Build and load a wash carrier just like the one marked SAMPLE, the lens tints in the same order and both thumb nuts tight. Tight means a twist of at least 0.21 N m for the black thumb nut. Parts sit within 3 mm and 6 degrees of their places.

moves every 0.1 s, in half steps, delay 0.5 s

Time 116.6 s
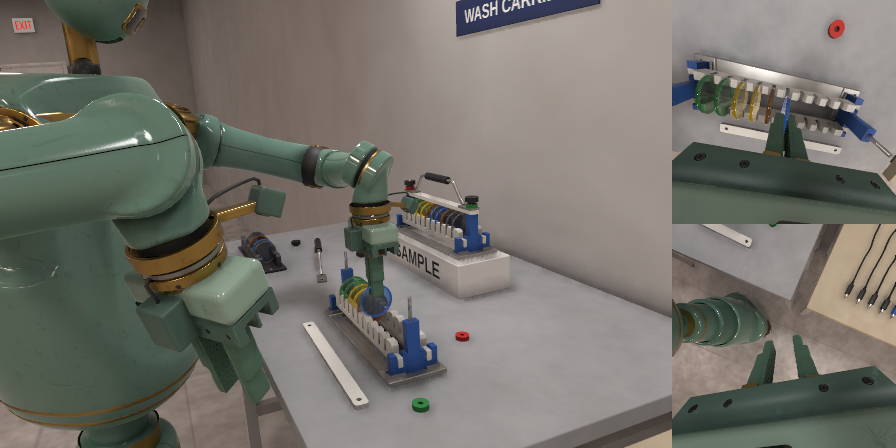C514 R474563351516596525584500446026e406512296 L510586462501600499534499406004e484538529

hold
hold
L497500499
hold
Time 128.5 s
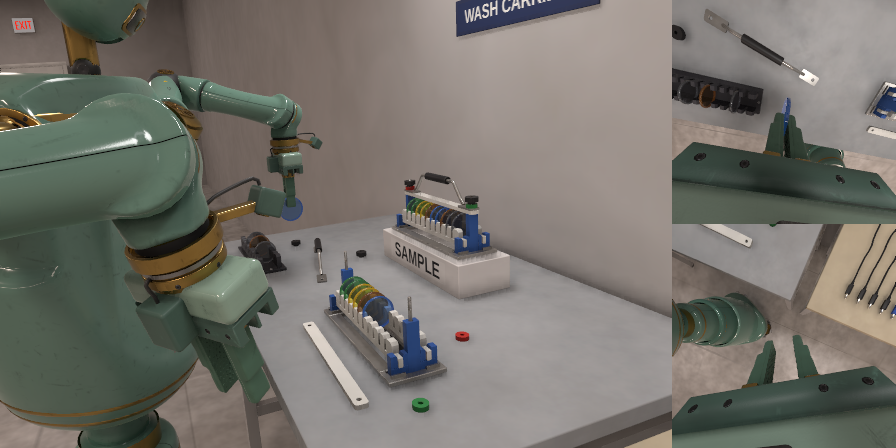C514 R474563351516596525584500446026e406513296 L468564555500600500536500407004e399492568

L558494387
L554494384
L551494381
L544492382e614504423
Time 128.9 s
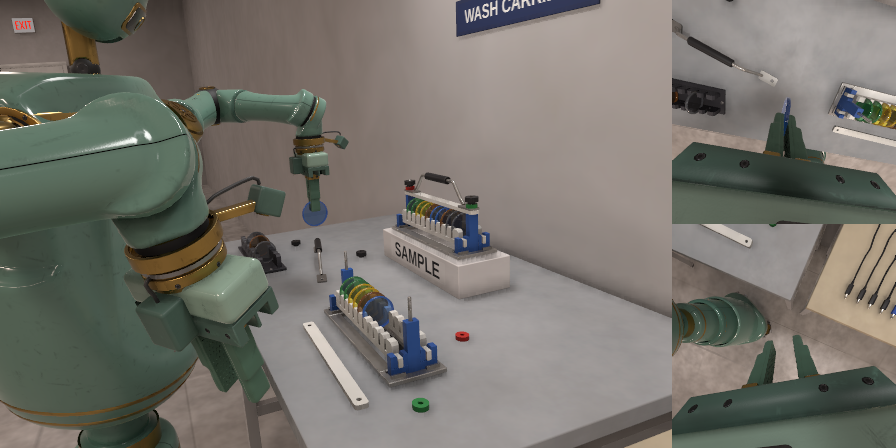C514 R474563351516596525584500446026e406512296 L483563532500600500535500406004e424505573

L542492381e602482423
L537494381499500498500e592480414
L534500380e582480408
L532516384
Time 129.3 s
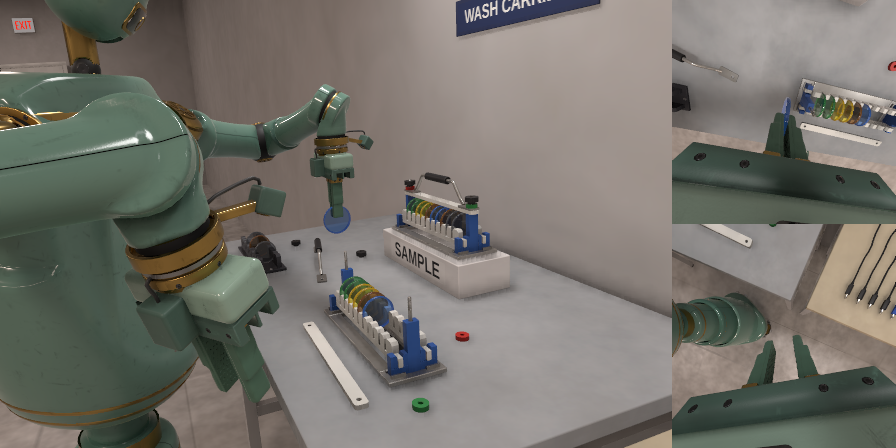C514 R474563351516596525584500446026e406512296 L496562508500600500536500407004e454527564

L529536392
L522564413
L515582441497500499500
L507576470e494566470
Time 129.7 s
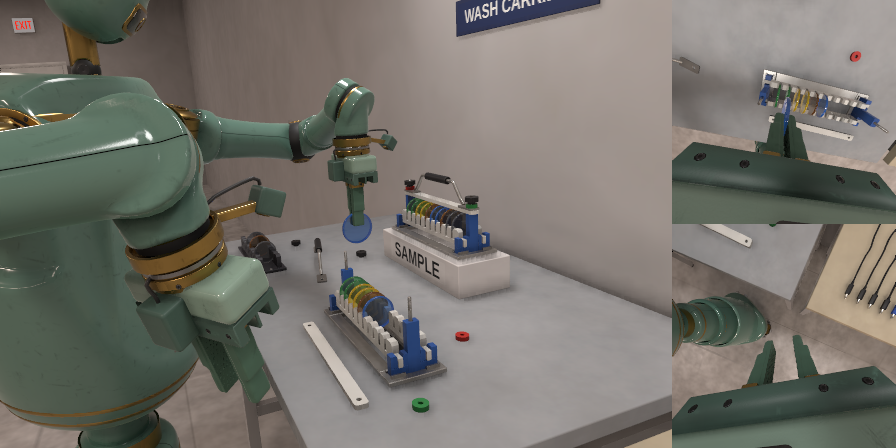C514 R474563351516596525584500446026e406513296 L505561483500600501535501406004e477526546

L502558490
L500534500
hold
L501502502500500500500
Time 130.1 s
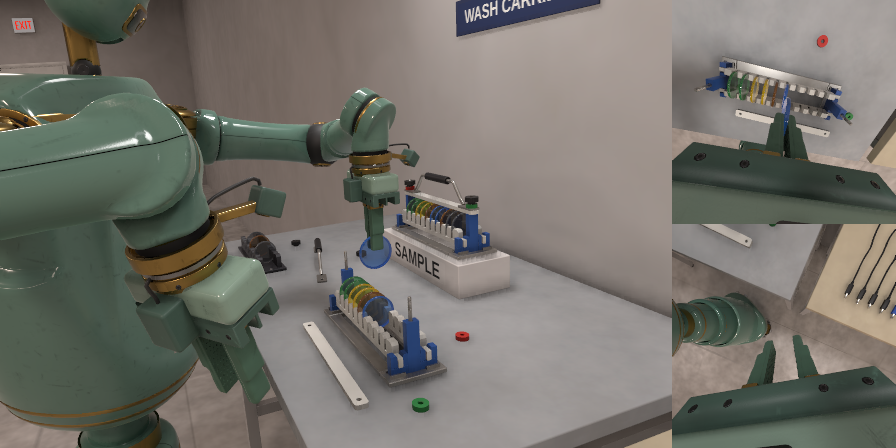C514 R474563351516596525584500446026e406513296 L511568460499600501535501406004e489528527

hold
L498502501
L499514503
L499528503
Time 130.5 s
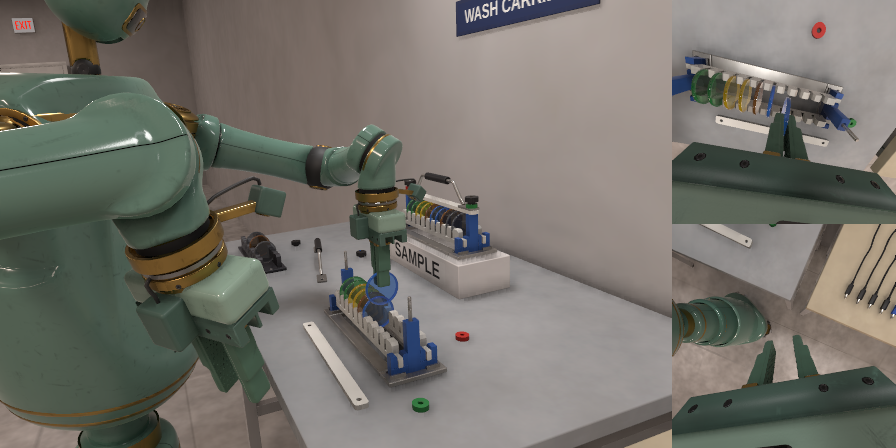C514 R474563351516596525584500446026e406513296 L513580456500600500535500406004e487539522

L499532503
L498530501
L498530501
L498530501
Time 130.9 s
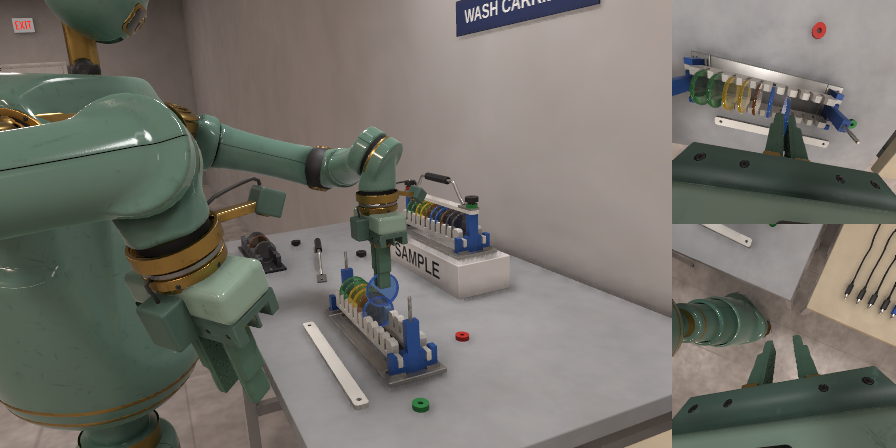C514 R474563351516596525584500446026e406513296 L513581456500600500535500406004e487539522

L498528501e487528497
L500524500
L500514500
hold
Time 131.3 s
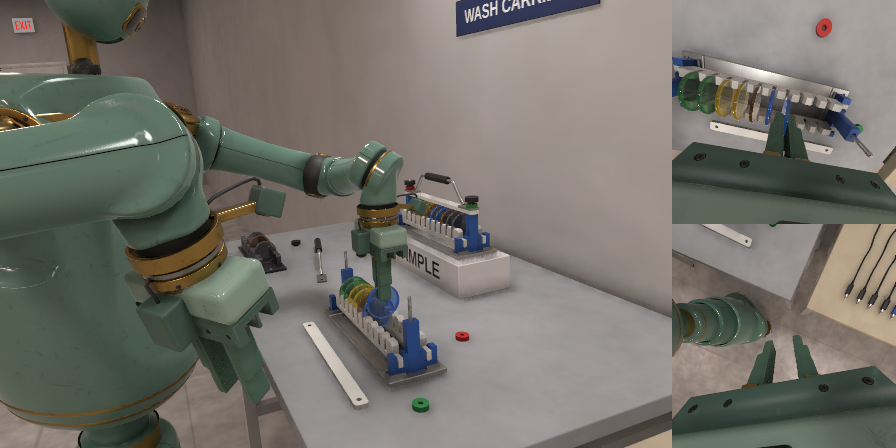C514 R474563351516596525584500446026e406513296 L513587457500600500535500406004e486543522

hold
hold
L500504500500500500514
L500504500500500500510
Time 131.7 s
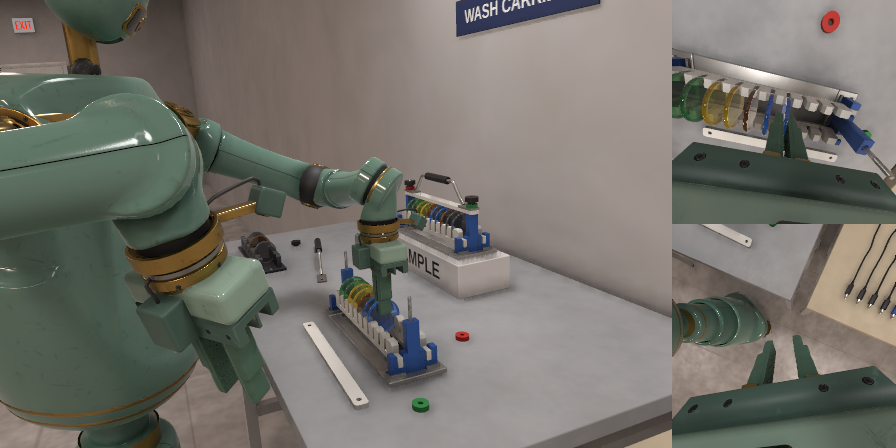C514 R474563351516596525584500446026e406513296 L513593457499600500535500406004e483548522

hold
hold
L498484501
L498462501
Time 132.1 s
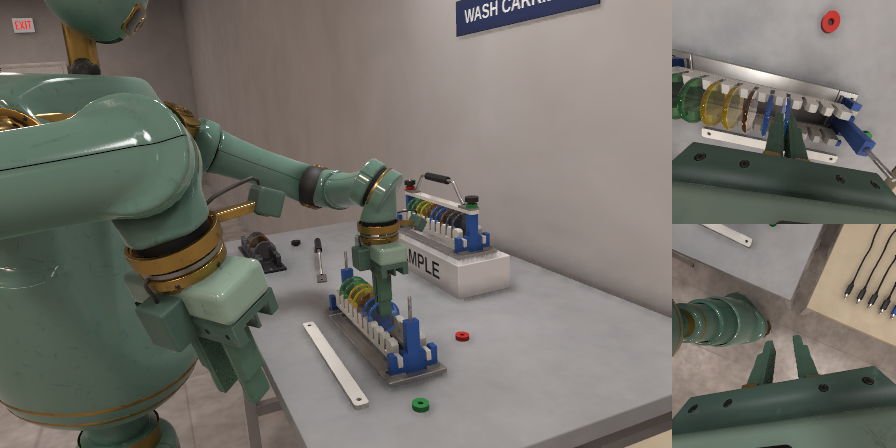C514 R474563351516596525584500446026e406513296 L513593457500600500535500406004e483548522

L497438504
L495422512
L480420537
L463430570e482450571
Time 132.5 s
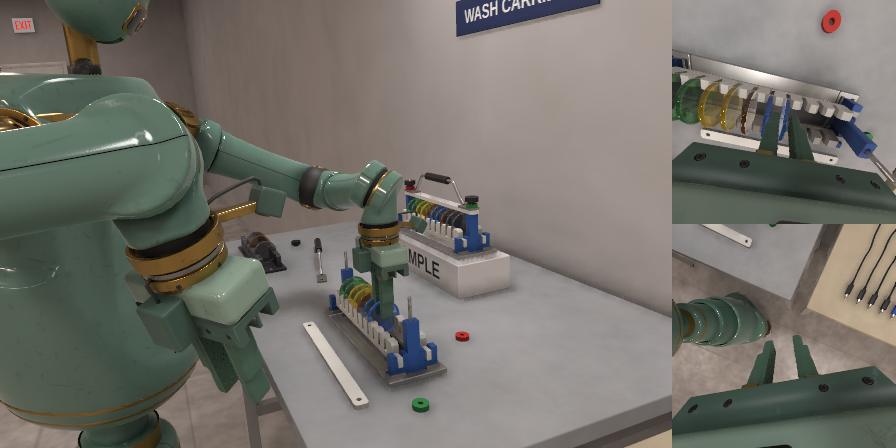C514 R474563351516596525584500446026e406513296 L513594457500600500535500406014e483549521

L448450597e458464595
L441474610e438476604
L437492616e417484608
L435502617501500502500e400488605
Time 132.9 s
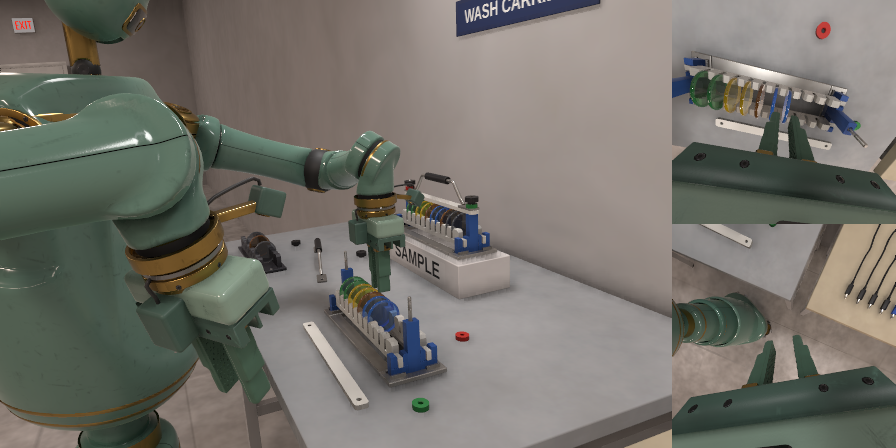C514 R474563351516596525584501446026e406513296 L512582457500600500535500406014e486540524

L435508617
L436512619
L435512617
L435512617
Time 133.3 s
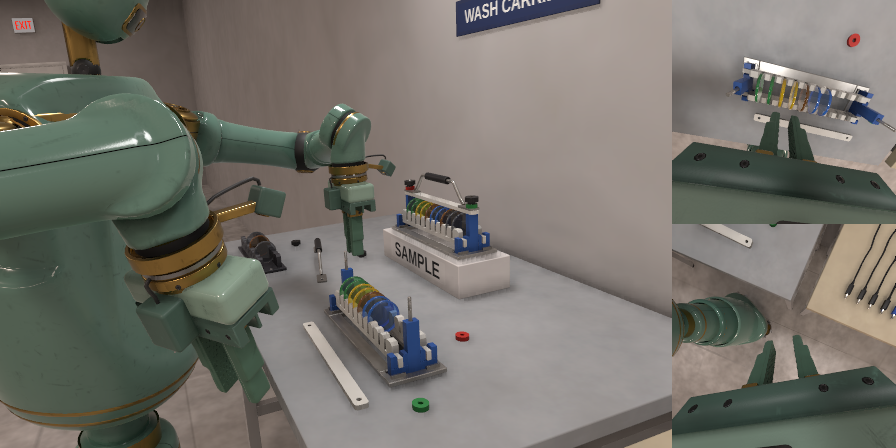C514 R474563351516596525584501446026e406513296 L502571476501600500535499406014e478532542

L435512617501498502500
L437510616
L437510616e365396498
L439510615e378418483
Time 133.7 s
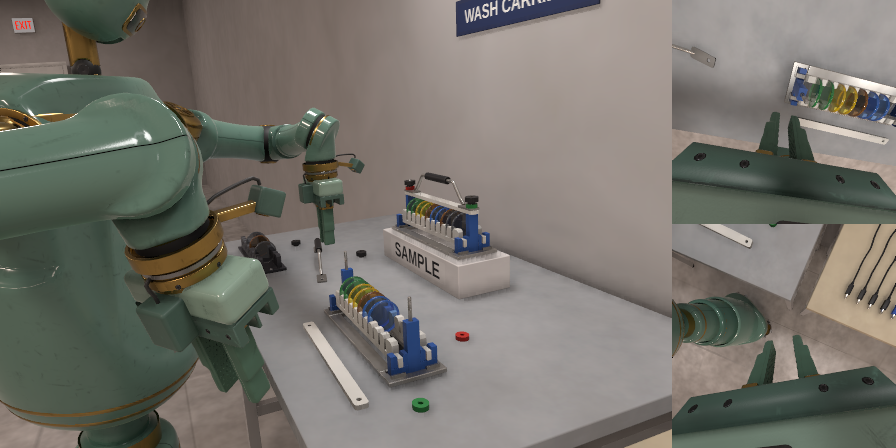C514 R474563351516596525584501446026e406513296 L487573503501600499535499406014e454527563

L438510613e391438474
L437510616e404456469
L437510616e418472469
L438510613e430484472
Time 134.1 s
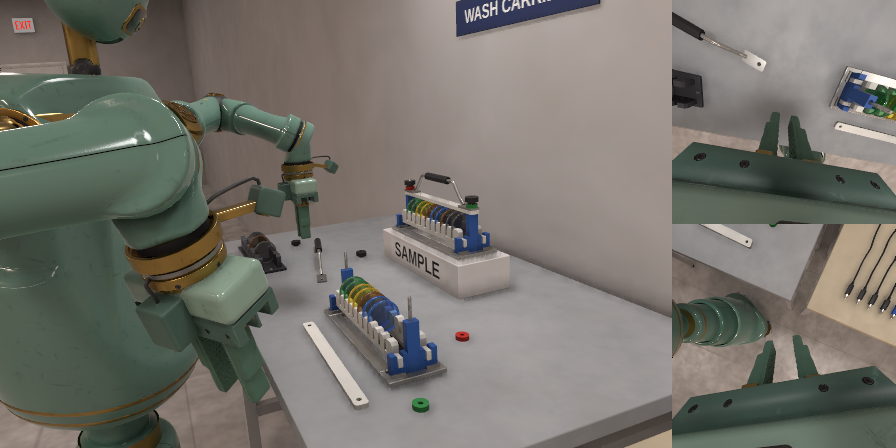C514 R474563351516596525584500446026e406513296 L474576528501600500536500407014e423506573

L438510613e444496477
L439510615e454504480
L441510614e464512486
L442510609e474516493
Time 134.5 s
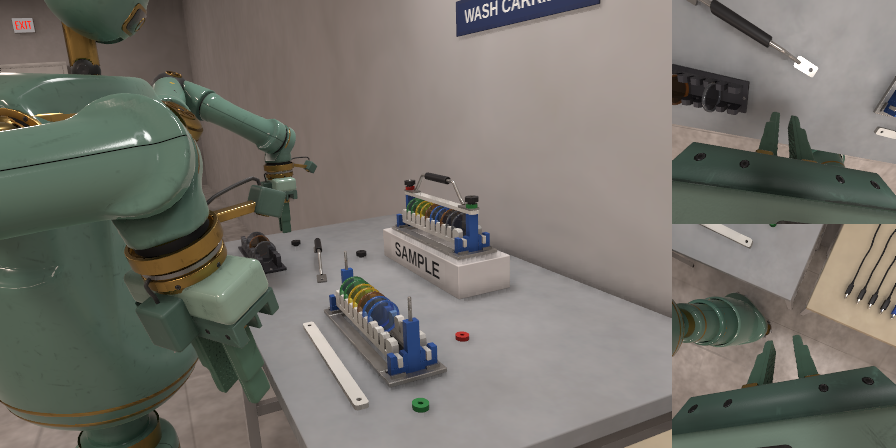C514 R474563351516596525584501446026e406513296 L460578553501600500536499407014e399492568

L450508594e486516498
L463506570e494514501
L480504541
L493500517
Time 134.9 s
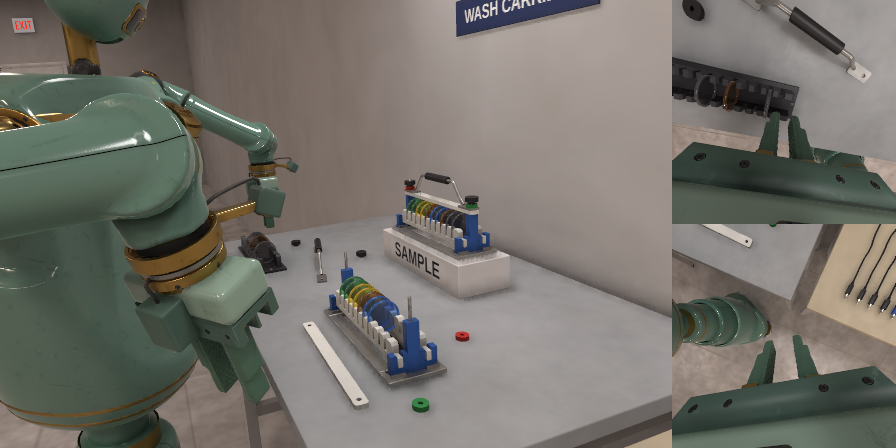C514 R474563351516596525584501446026e406513296 L447580577501600500536499407014e386491562

hold
L502498499500500500500
L502500499
hold
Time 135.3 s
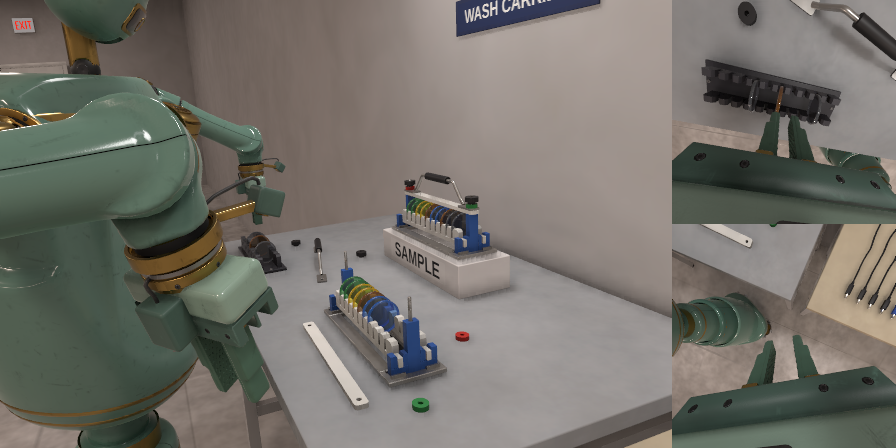C514 R474563351516596525584500446026e406513296 L437582595501600500536499407014e381494561

L500510500
L502530499
L502546499
L500552500
L500548500e509524509
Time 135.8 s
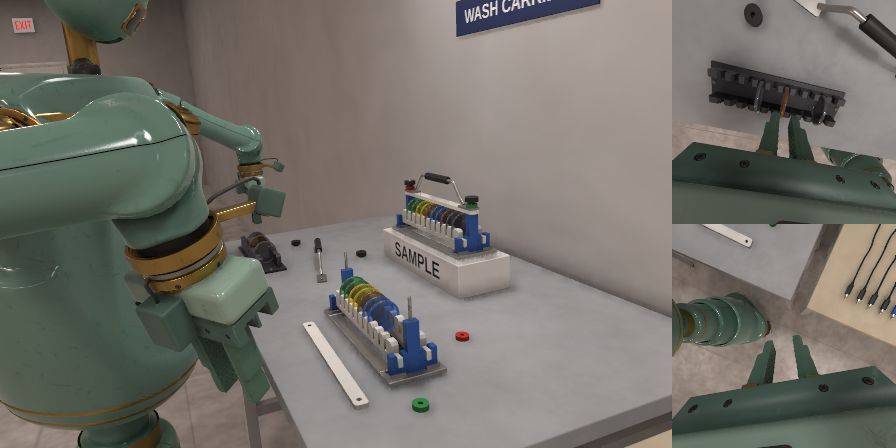C514 R474563351516596525584500446026e406513296 L436582596501600500536499407014e381495562

L500542500
L500528500
L500512500
hold
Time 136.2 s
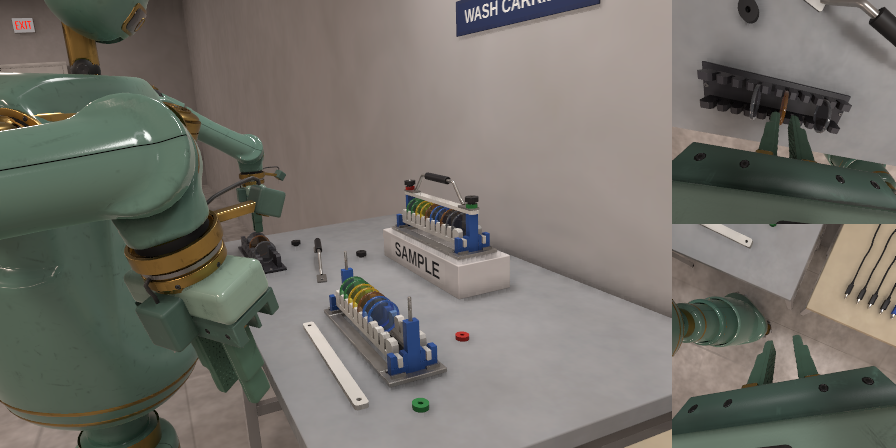C514 R474563351516596525584500446026e406513296 L437590596501600500536499407014e383497563

hold
L499498498502500499486
hold
L498500501500500500500
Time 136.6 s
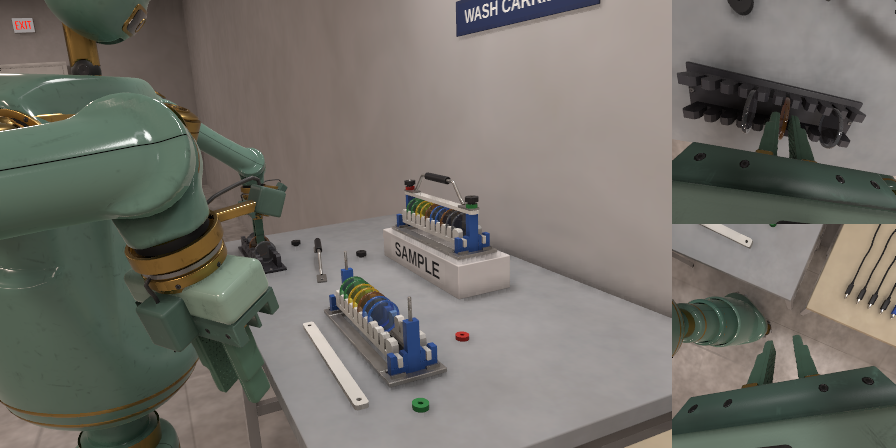C514 R474563351516596525584500446026e406513296 L437597596501600500536499407014e386501565

L500500500
L500490500
L500472500
L500452500
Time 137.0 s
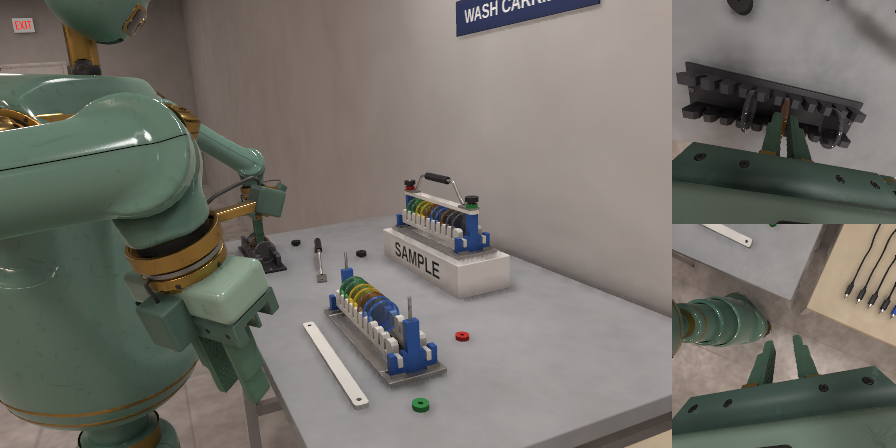C514 R474563351516596525584500446026e406513296 L437597596501600501536500407004e385501565

L499440498
L499440498e482480487
L498450501
L500468500
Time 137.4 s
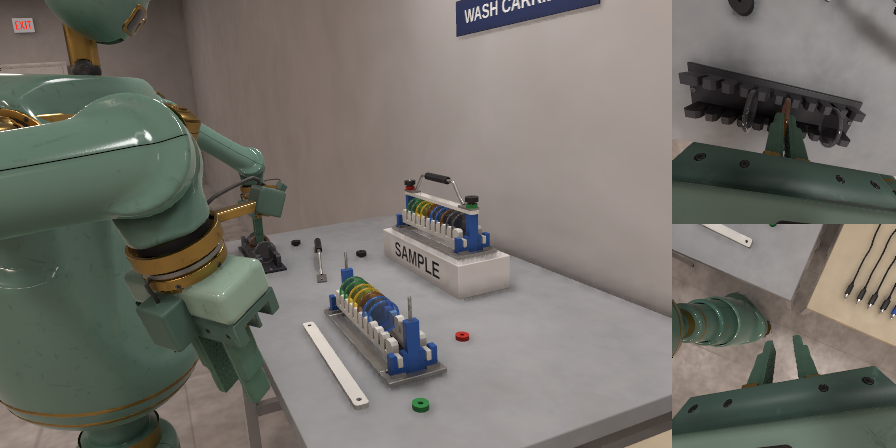C514 R474563351516596525584500446026e406513296 L437597596501600500536500407004e385501565

hold
hold
hold
hold
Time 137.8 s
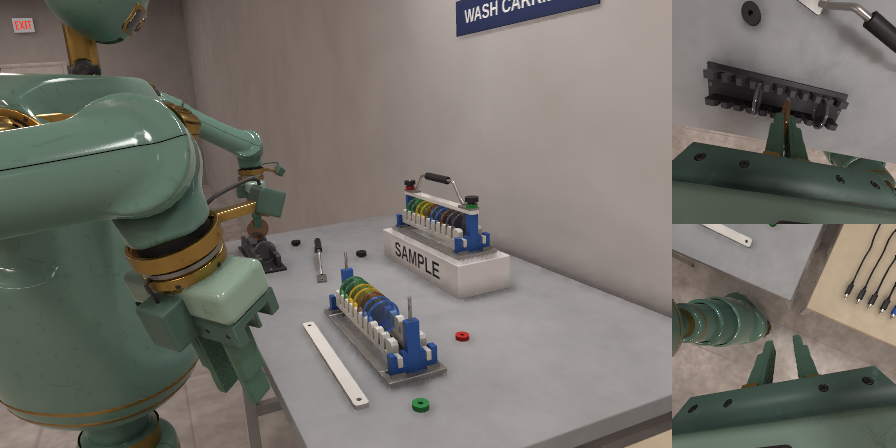C514 R474563351516596525584500446026e406513296 L437584596502600501536500407004e382496562

hold
L507486488
L517472467
L531466440
L543468416e509472496
